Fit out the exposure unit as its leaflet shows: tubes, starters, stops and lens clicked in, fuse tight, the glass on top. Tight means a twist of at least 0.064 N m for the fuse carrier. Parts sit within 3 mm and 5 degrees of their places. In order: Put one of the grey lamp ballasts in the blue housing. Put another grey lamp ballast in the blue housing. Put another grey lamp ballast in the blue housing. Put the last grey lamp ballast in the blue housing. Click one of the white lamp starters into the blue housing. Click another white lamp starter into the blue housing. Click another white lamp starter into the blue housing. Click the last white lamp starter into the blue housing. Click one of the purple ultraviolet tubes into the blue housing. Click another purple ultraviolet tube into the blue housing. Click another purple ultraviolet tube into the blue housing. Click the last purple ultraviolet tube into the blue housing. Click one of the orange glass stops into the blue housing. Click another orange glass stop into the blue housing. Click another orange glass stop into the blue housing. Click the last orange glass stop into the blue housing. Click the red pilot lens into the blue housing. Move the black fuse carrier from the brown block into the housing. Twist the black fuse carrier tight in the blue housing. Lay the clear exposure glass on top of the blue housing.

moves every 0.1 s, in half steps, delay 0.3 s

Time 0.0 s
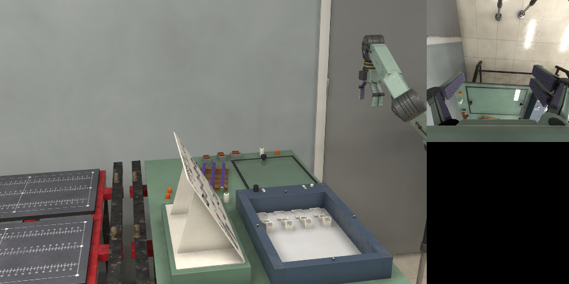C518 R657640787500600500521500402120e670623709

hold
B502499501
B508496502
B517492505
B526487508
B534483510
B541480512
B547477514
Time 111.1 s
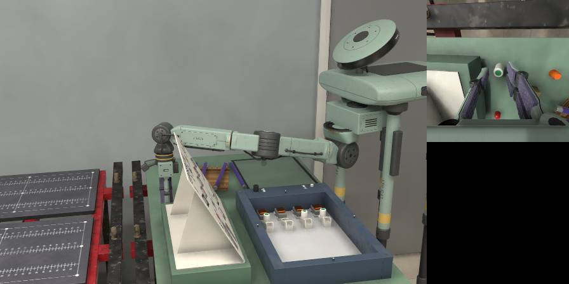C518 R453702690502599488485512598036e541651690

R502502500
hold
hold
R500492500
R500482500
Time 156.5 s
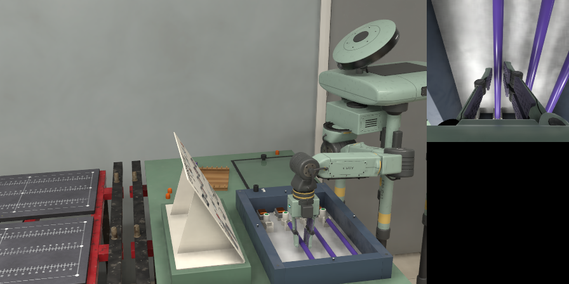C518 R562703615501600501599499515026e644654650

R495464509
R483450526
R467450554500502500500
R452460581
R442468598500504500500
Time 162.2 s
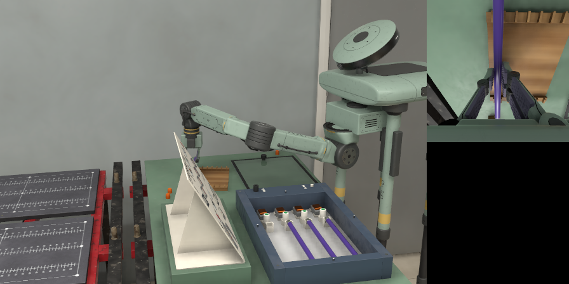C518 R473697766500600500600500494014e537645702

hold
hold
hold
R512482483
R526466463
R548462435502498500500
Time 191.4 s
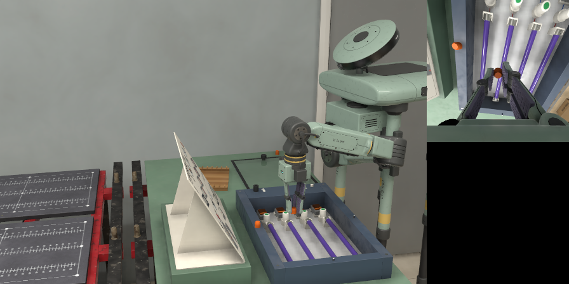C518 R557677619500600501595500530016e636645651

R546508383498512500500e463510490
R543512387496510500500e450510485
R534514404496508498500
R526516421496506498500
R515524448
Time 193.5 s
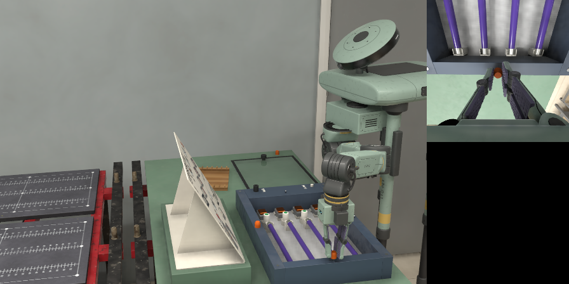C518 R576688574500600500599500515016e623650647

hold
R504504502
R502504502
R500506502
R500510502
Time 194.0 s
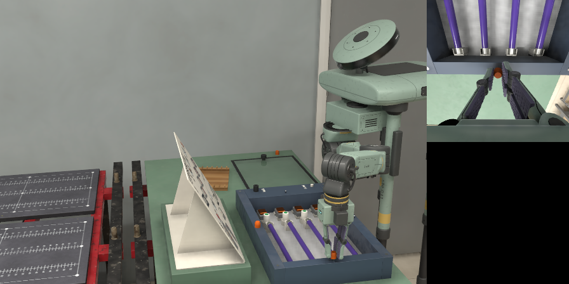C518 R576688574500600500599500515016e623650647

R500516502
R500518502
R500510502
R500506500
hold
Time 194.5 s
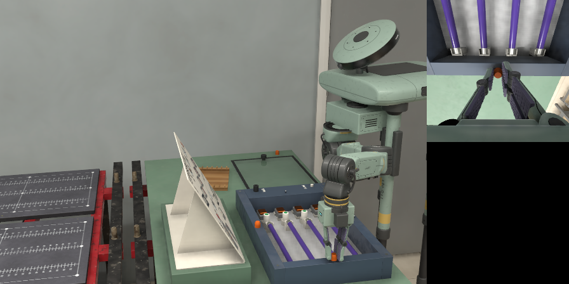C518 R576690573500600499599500515016e625651647

R500502502
R500500502
hold
hold
R500500502500500500518
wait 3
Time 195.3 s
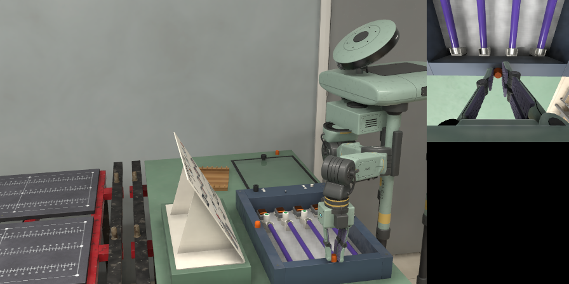C518 R576690573500600500599500515016e624651647

hold
hold
R498488502
R497466506
R489448525
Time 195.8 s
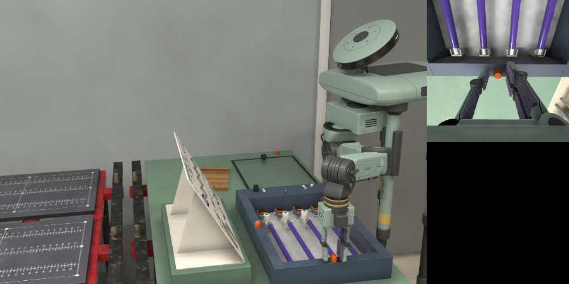C518 R576690574500600500599500515034e624651647

R477446555500498500500
R464456582500496500500
R456466603502496500500
R454478615502494500500
R454486617502494500500
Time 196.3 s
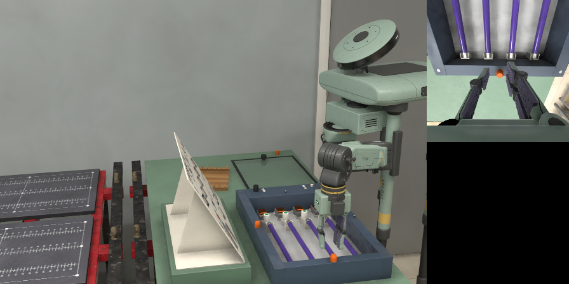C518 R574681579500600500599500516034e626646649

R452490620502494500500
R450492618502492500500
R450494618504492502500
R450496618504492502500
R448498622502492500500
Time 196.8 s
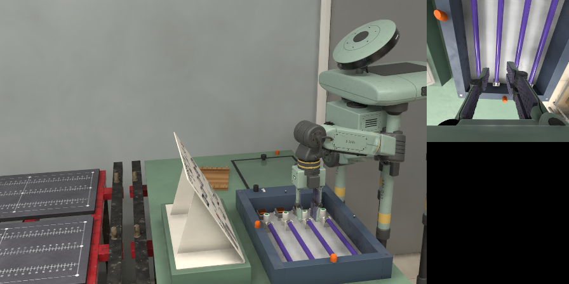C518 R560675612501600499598500522034e637641653

R448500622502492500500
R448502622502492502500e471498495
R448502620502494502500e457504490
R450504616502494500500
R448504616502492500500
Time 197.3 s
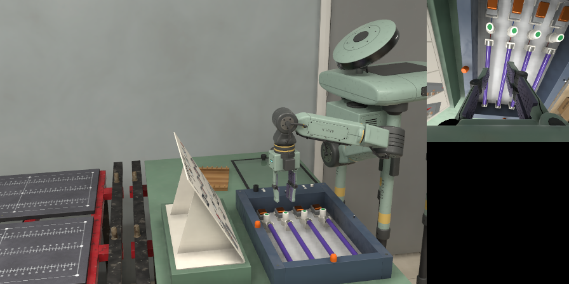C518 R549674640501600499596500528034e635637654

R448506618502492502500
R448510620502494502500e425502496
R452514616502494500500e419508496
R450522618502494500500e416502503
R453530611502494500500e410514503
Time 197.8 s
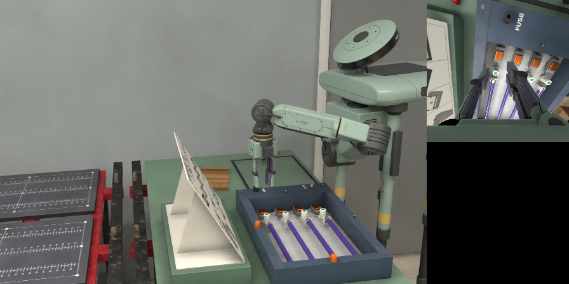C518 R535675671500600499594500535034e621634653

R458538599502496502500e414522505
R466550578502496502500
R481558548
R492558521
R499550506
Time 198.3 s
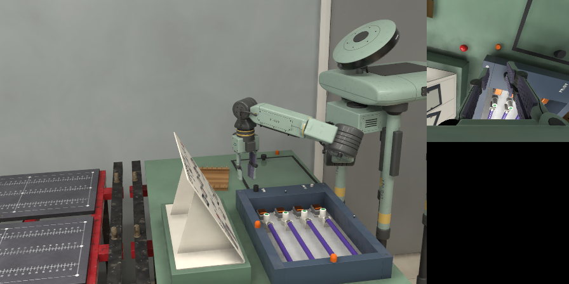C518 R523682700501600500592500539034e599636654

R500536500
R500524500
R500514498
hold
hold
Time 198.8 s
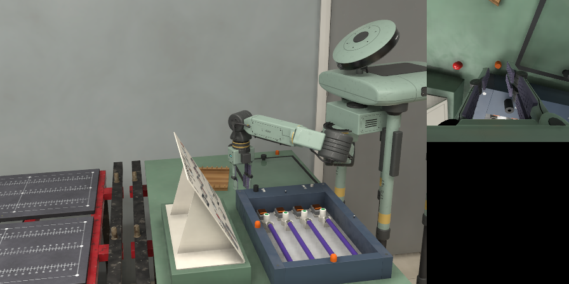C518 R520695707500600500592500540034e593641654

hold
hold
hold
R500516500
R502532502
R502542502
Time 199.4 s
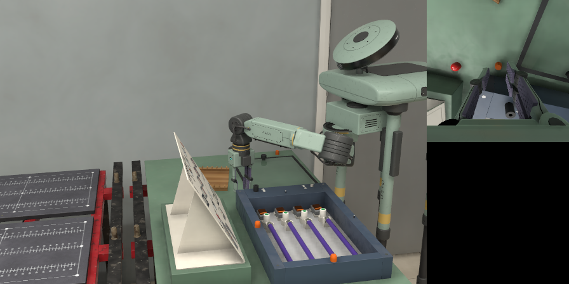C518 R520697707500600500592500540034e593641653

R502540500
R502530500
R500518500500500500466
R500508500
R500504500
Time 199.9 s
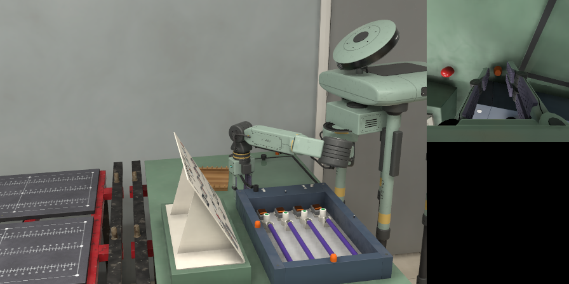C518 R521706707500600500592500540034e593645652

hold
hold
R500492498
R500480500
R500462500
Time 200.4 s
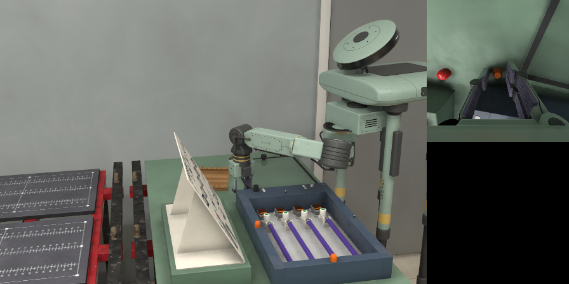C518 R521707707500600500592500540034e592646652

R498448500
R498452500
R500462500
R500480500
hold
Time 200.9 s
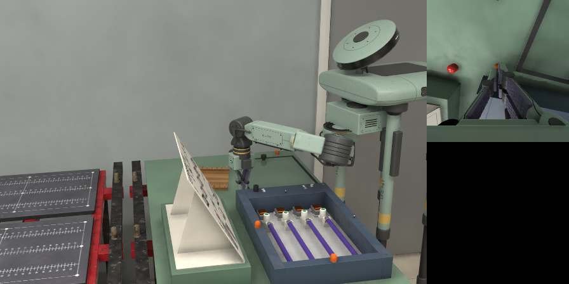C518 R521699707500600500592500540000e593643653

hold
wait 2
R500502500500500500534
R500504498
R500510498
R500512500
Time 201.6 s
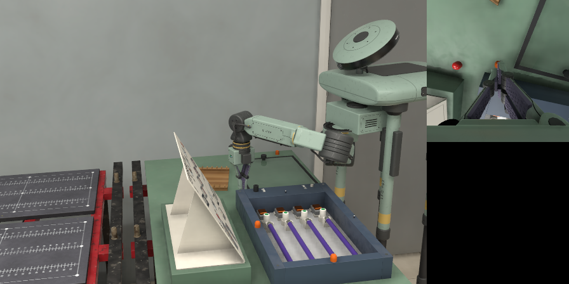C518 R521695707500600500592500540000e593641653

R500510500
hold
hold
hold
hold
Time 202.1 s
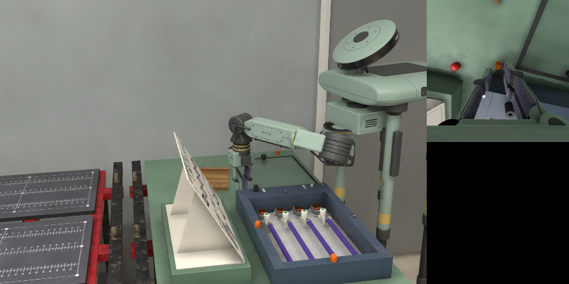C518 R521697707500600500592500540029e593641653

R500516502
R500532502
R500540500
R502538500
R502528500
R500518500500500500466
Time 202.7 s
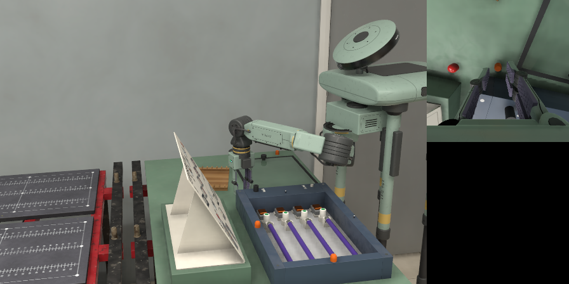C518 R521701707500600500592500540034e593643653

R500510500
hold
hold
hold
R500492500
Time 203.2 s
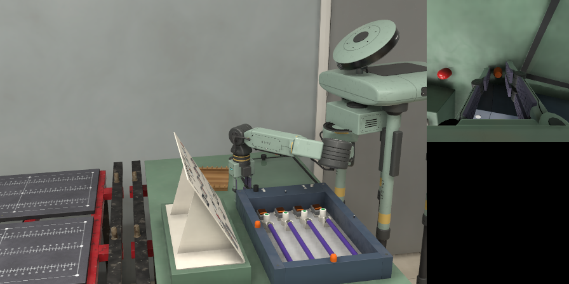C518 R521707707500600500592500540023e592646652

R500480500
R500462500
R500448500
R500450500
R498460500
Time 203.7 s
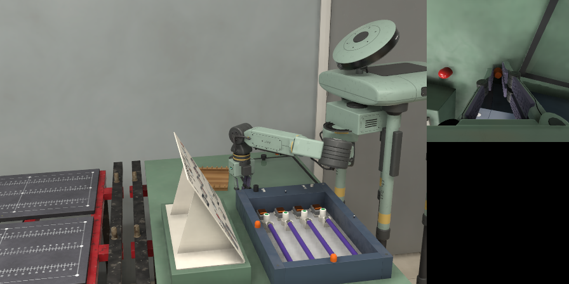C518 R521706707500600500592500540016e593645652

R498480500
hold
hold
hold
hold
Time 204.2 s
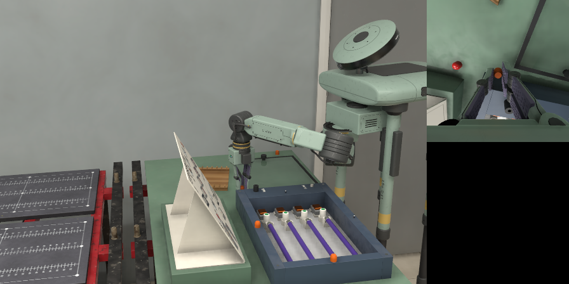C518 R521695707500600500592500540016e593641653

R508478503500502500500
R521454506500504500500
R547442509500508500500
R575444508500514500500
R598456498500518500500
R611468481500520498500
R604484455500520496500
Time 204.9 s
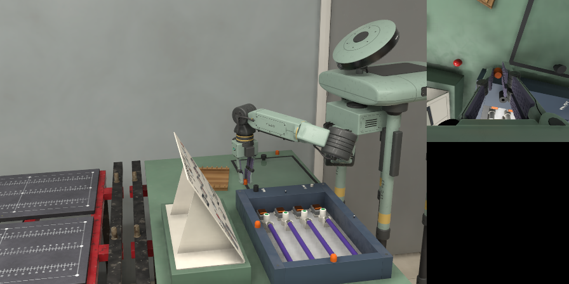C518 R526687708500600500593500537016e597638654

R592496434500518496500e611536487
R569506427502514496500e609520501
R549510431500510498500e594508510
R527520451500506498500e566498513
R513526473500504498500e537500508
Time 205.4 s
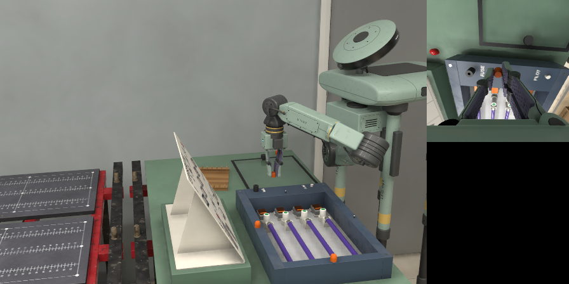C518 R553680698499600500598501520016e629644650

R505524487
R502518496
R500512500
hold
hold
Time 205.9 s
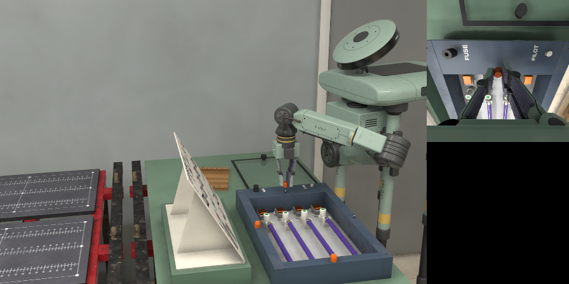C518 R559685689501600501599499515016e638645651

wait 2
R500504498
R502510496
R502510498
R500508500
R498504500
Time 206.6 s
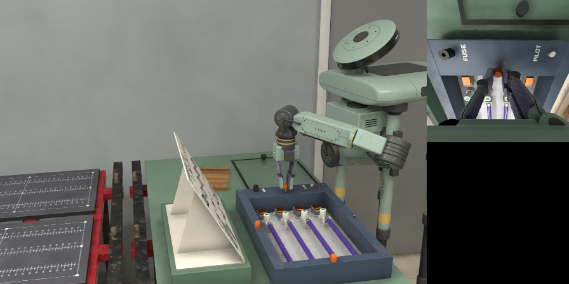C518 R559687689501600500599499515016e638646651

R498502498
hold
R500500498
R502500500498500502500
R502502502
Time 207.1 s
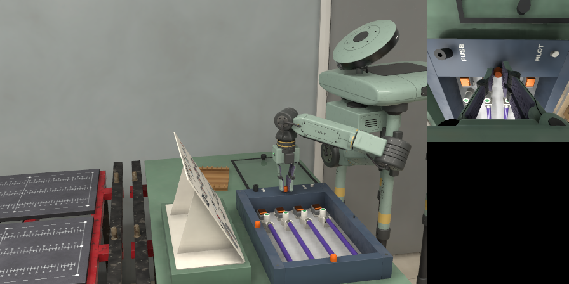C518 R559688688501600500599499515016e638647651

hold
R498504500
R498508500
R498510502
R500510502
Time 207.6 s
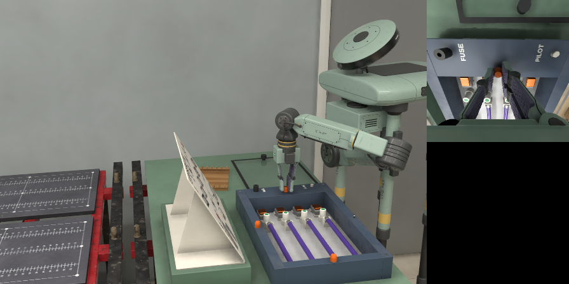C518 R559689689500600500599500515016e639647651

R500508500
hold
R500506498
R500504498
R498502500
hold
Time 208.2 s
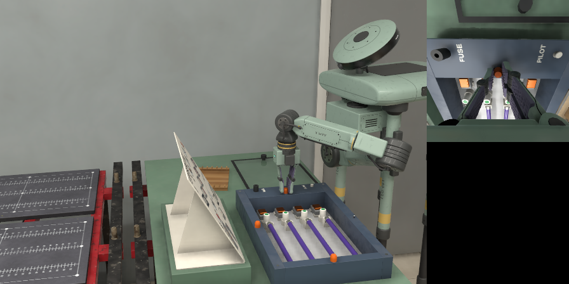C518 R559690689500600500599500515016e639647651

hold
R498502500500500500518
hold
hold
R500500500
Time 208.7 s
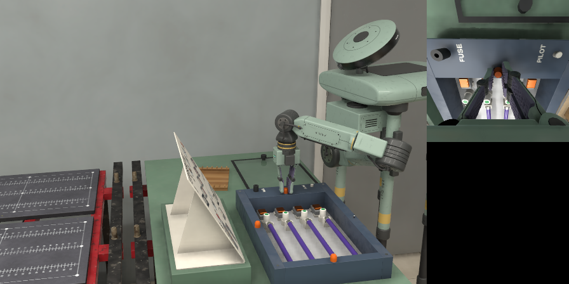C518 R559690689500600500599500515016e639647651

hold
hold
R500488502
R501468508
R501456528
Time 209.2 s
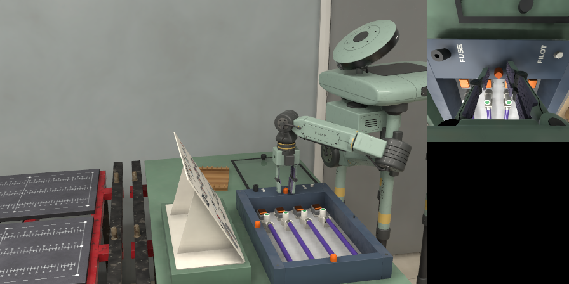C518 R559690689500600500599500515034e639647651

R500460556500498500500
R501468586500496500500e465444516
R501478608502494500500e452438519
R503486622502492500500e422458508
R503494622502492500500e391488495
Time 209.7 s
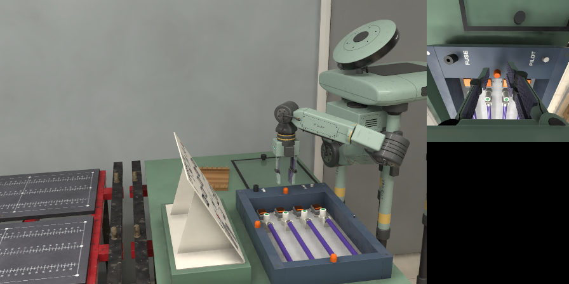C518 R559683695500600500599500516034e636642652

R503500624502492500500e357504497
R503502622502492500500e348502512
R501506612502492500500e356498527
R502508598502494500500e371498535
R502510578502496500500e393504535
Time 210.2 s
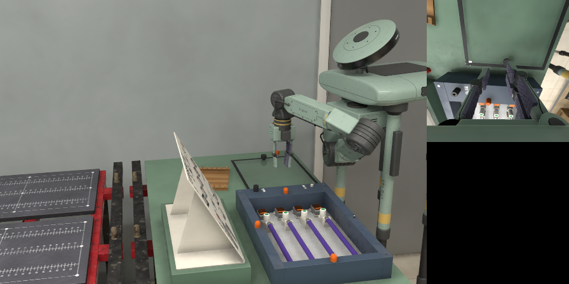C518 R559679729500600499597501523034e604632655

R500512560e413512531
R500512540502498500500e438518520
R500512522e457522510
R501510510e476518504
hold
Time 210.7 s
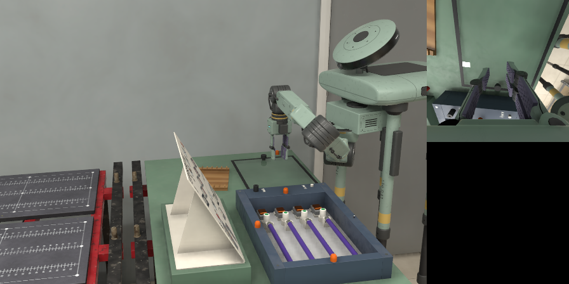C518 R560681749500600499596501527034e580632663

hold
hold
hold
hold
B497497500
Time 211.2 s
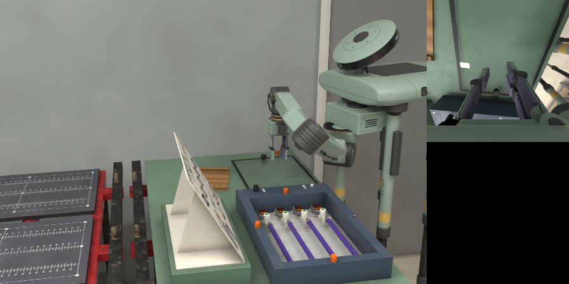C518 R560683752500600500596500528034e574635664

B490490500
R500500502 B480480500
R500498504500500500500 B473472500
B470469500
B472471500
B479479500
R500502498 B489489500
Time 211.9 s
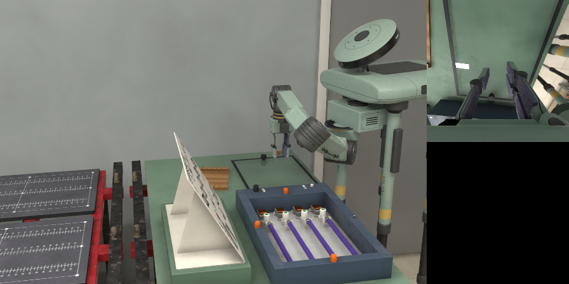C518 R563683762500600500596500528034e578635674

hold
hold
hold
hold
hold
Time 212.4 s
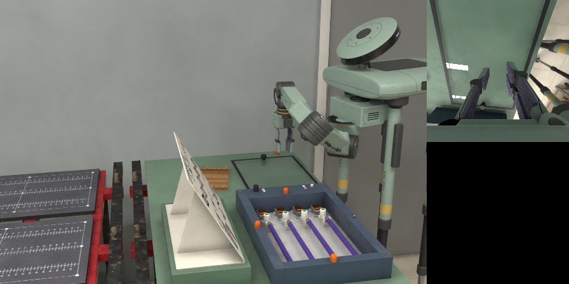C518 R568683774500600500596500528034e583635686

R500488522e478492518
R501478548500498500500e446488544
R500480580500496500500e415484575
R499488605500494500500e390496602
R500496621500494500500e386502624
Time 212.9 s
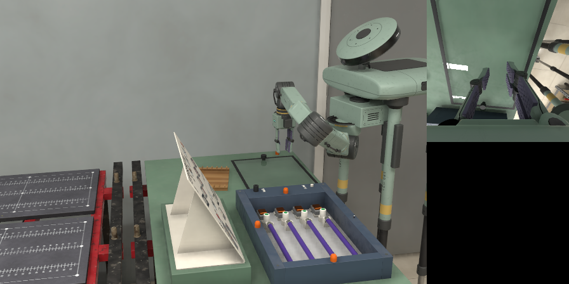C518 R568682775500600500596500528034e581635687

R503502626500492500500e397508635
R503506626502492500500e412516640
R503512626502492500500e426522640
R502524620502492500500e447520630
R502534616502492502500e466512618
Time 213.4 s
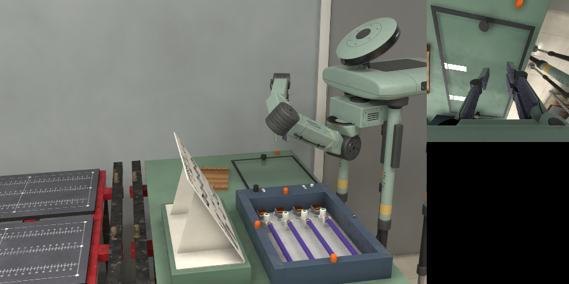C518 R568679806500600499594500534034e551634723

R502546594502494502500
R501554566502496502500
R499552534
R499544514
R498532502
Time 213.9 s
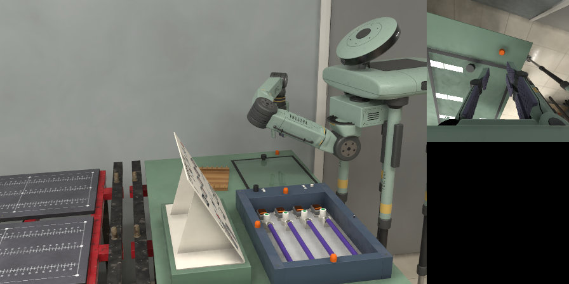C518 R569686833500600499592500539034e543637748

R500522500
hold
hold
R500500500
hold
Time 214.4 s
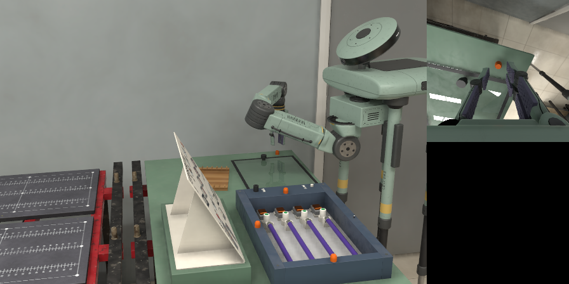C518 R569697838500600500592500540034e541640752

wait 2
R500516500
R500532502
R502540502
R502538500
R502530500
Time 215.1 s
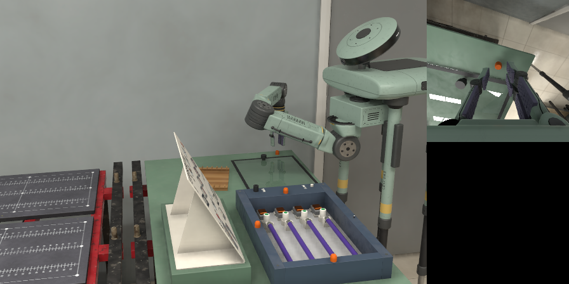C518 R569698838500600500592500540034e541641752

R500518500500500500466
R498510500
hold
hold
hold
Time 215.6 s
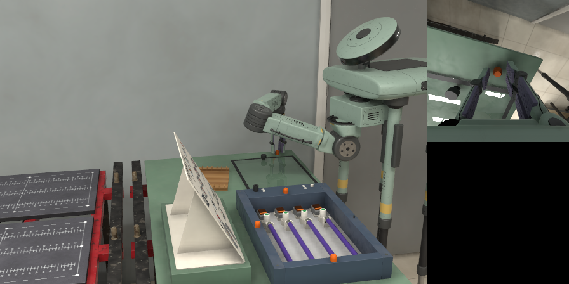C518 R570707838500600500592500540032e539644753

R500492500
R500480500
R498462500
R498448500
R500450500
